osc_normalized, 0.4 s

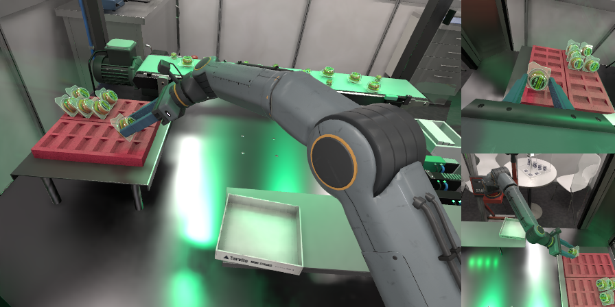R 743 599 957, 0 81 -59, 100 0 1, 57. Camera 119 346 1398, 77 -4 -63, 2 -100 9

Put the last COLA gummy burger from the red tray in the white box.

[-0.243, -0.361, 0.121, -0.209, -0.006, -0.004, 0.19]
